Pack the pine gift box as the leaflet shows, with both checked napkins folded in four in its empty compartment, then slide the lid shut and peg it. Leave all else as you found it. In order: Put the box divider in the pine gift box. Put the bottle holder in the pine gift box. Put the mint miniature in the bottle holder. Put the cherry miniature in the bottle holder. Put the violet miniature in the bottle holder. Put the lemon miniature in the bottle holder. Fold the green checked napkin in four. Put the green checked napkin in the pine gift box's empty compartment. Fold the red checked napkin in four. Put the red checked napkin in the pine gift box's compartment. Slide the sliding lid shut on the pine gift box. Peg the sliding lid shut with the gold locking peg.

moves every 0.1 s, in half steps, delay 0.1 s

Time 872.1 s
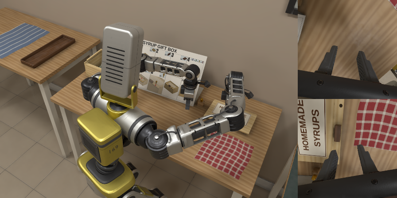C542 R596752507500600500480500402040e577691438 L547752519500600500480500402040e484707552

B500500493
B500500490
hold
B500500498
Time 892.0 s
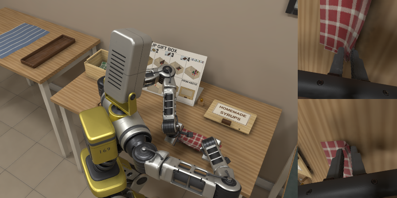C542 R575781461527587542453550427015e560708370 L534781487527587542453550427015e518711533

R495492489 L492494489e506484483
R492492486 L490492487
R489490486 L490488487e505480482
R488488484497500500500 L490486484499500501500
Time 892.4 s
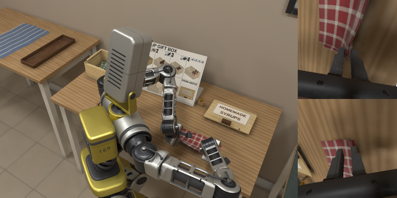C542 R574779459527587542453550427015e558707368 L533779485527587542453550427015e518709531

R489480483496500501500 L492480483
R490480484497500503500 L489480483497500503500
R490484484497500503500 L490482484497500503500
R495490491 L496490490
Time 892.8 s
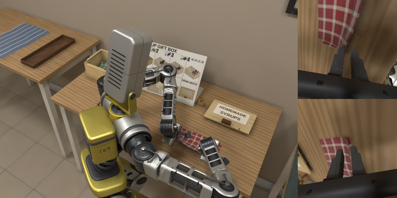C542 R572776456526588541453548426015e556706365 L531775481526588541453548426015e519706528

L500496497499500501500
L500500500
hold
hold
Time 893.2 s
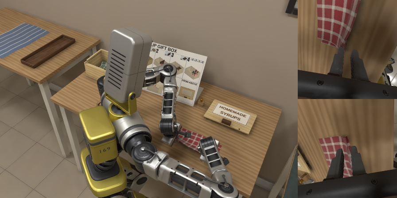C542 R571774455525588540453547426015e555705364 L530774480525588539452547426015e519706528

R500498497499500501500 L501498501499498499506
R505486487494500503500 L506488500493488498500
R510474476489500505500e493476493 L510478499487478498500
R513466473489500508500 L511472497484474498500
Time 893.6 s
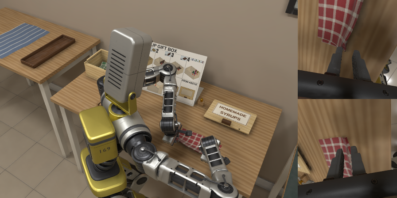C542 R572772453524590537452544424015e555704363 L531772480523590538457544421021e519706529

R513466473487500510500 L511472500482472498500
R510466473486500508500 L513472499482474498500
R510466473487500507500 L513474499482474498504
R512466472489500508500 L513474499484472498500
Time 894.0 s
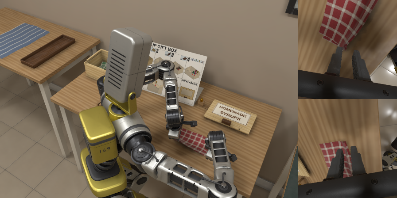C542 R574765447518594528450534420015e553700362 L534766480518594530475533409021e517705534

R513468471489500508500 L513474499484472498506
R510476473490502507500 L517480500487472498500
R508484476491504505500 L521488502489470500509
R508488476493506504500 L524492502492468500500e498496504
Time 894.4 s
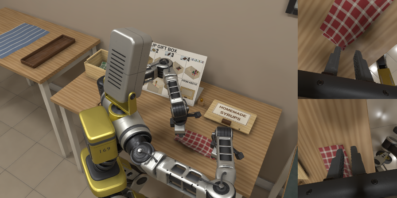C542 R577759441513597521447525419015e552697360 L537761480513596523496523403030e515705538

R508488476493506504500 L524492502492466500500
R509488475493506504500 L524492502492466500500
R508488473494504506500 L525492503492468500504
R506488475494504506500 L525490503492468500500
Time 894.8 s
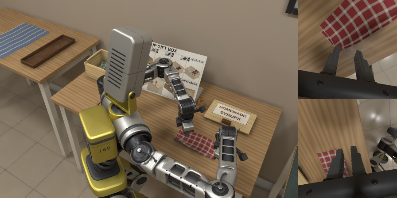C542 R578756435511598515443519420015e551696359 L542760480508598519521517404034e515705538

R506488475493506504500 L525492503492468500500
R505488476493506504500 L525492503492468500500
R505488476494504506500 L524492502492468500504
R506488475494504506500 L524490499492468500500
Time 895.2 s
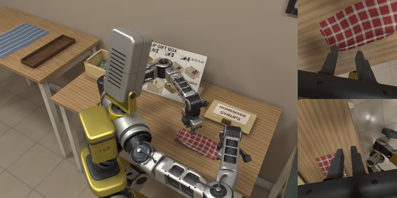C542 R580753430507599510440513421015e549696357 L548758481504599514544511411038e515706539

R505488473493506504500 L525490501492468500503
R506488475493506504500 L525492501492468500500
R508486476494504506500 L525492503492468500500
R508486476494504506500 L527492502492466500500
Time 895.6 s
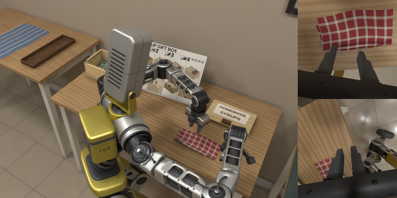C542 R581751424504600506436507423015e548696356 L553756481501600508564506424041e515707538

R506488475494506503500 L525492501492466500504
R506490475494506503500 L524492499493468498500
R505490476494504506500 L523490500493470498500
R503494486496502504500 L514494500494482500500
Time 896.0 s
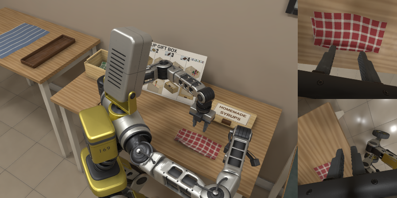C542 R582748419501600501433502426015e547696355 L559754481500600502581501442045e516707538

R502498496 Le500494500
hold
hold
L501534504501498499500
